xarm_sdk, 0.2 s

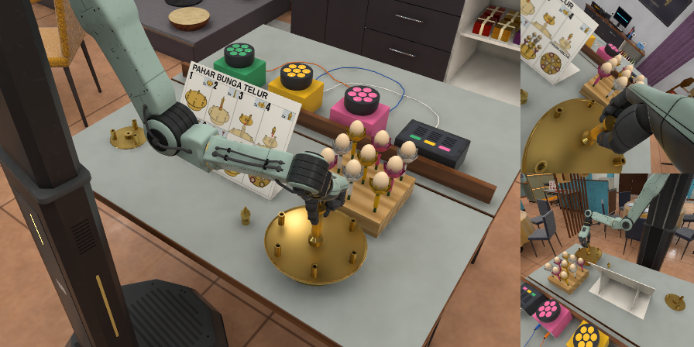R 332 -452 175, 0 0 -100, 97 25 0, 18, tips 19 36 149, 31 73 150, 9 73 150, -13 49 76. Base. Camera -371 -978 1060, 52 54 -66, 72 -69 0
arm.set_servo_cartesian([331.8, -452.0, 175.1, 180.0, -0.1, 104.2])
arm.set_gripper_position(132)
arm.move_thumb(19.2, 35.8, 149.0)
arm.move_index(30.9, 73.2, 150.1)
arm.move_middle(8.6, 72.5, 150.1)
arm.move_ring(-13.5, 48.6, 75.7)
base.move(0.0, 0.0, 0.0)

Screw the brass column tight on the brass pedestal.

arm.set_servo_cartesian([331.3, -451.4, 175.0, 180.0, -0.2, 90.2])
arm.set_gripper_position(24)
arm.move_thumb(20.1, 43.5, 147.2)
arm.move_index(29.9, 69.1, 148.9)
arm.move_middle(8.3, 67.8, 148.3)
arm.move_ring(-13.5, 48.6, 72.7)
